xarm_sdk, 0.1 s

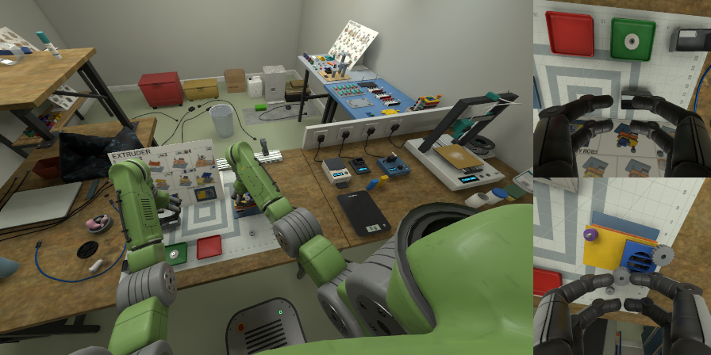R 525 -71 110, -12 -2 -99, 20 -98 0, 19, tips 18 -17 130, 18 17 131, -18 9 128, -18 -9 128. L 538 249 137, 0 0 -100, 2 100 0, 22, tips 18 19 131, 18 -19 130, -18 -19 130, -18 18 130. Base. Camera 107 -22 783, 60 -19 -78, -29 -96 0
right.set_servo_cartesian([524.9, -71.4, 110.2, -179.9, 7.1, 11.7])
right.set_gripper_position(125)
right.move_thumb(18.1, -17.3, 129.8)
right.move_index(18.4, 17.3, 130.6)
right.move_middle(-18.4, 9.4, 127.6)
right.move_ring(-18.4, -9.0, 127.7)
left.set_servo_cartesian([537.9, 249.0, 137.4, 180.0, 0.0, 179.1])
left.set_gripper_position(150)
left.move_thumb(18.4, 19.2, 130.5)
left.move_index(18.4, -19.0, 130.2)
left.move_middle(-18.4, -19.0, 130.2)
left.move_ring(-18.4, 18.4, 130.1)
base.move(0.0, 0.0, 0.0)

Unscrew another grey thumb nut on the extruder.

right.set_servo_cartesian([524.5, -69.1, 108.5, -179.9, 7.1, 3.7])
right.move_thumb(18.1, -18.3, 129.8)
right.move_index(18.4, 18.3, 130.6)
right.move_middle(-18.4, 11.4, 128.5)
right.move_ring(-18.4, -10.0, 128.7)
left.set_servo_cartesian([538.2, 249.1, 137.2, 179.9, 0.0, 179.1])
left.set_gripper_position(151)
left.move_thumb(18.4, 18.9, 129.9)
left.move_index(18.4, -18.6, 130.2)
left.move_middle(-18.4, -18.6, 130.2)
left.move_ring(-18.4, 18.6, 130.2)
